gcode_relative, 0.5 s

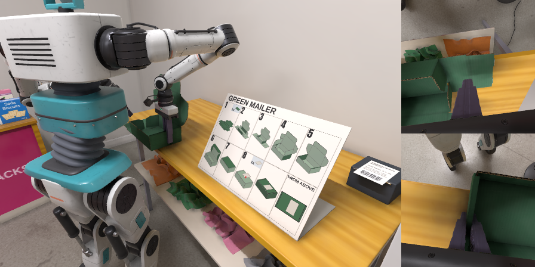R 319 -149 809, 0 0 -100, 51 86 0, 9. L 420 143 865, 41 -26 -88, 51 86 -1, 0. Base. Camera -468 -657 1264, 83 37 -42, 39 -92 -3

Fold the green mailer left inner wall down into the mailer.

T1 G91 G1 X0.0 Y0.0 Z0.0 A0.0 B0.0 C0.0 S6.1
T2 G91 G1 X-23.1 Y61.9 Z-52.7 A-5.5 B-10.1 C0.7 S0.0
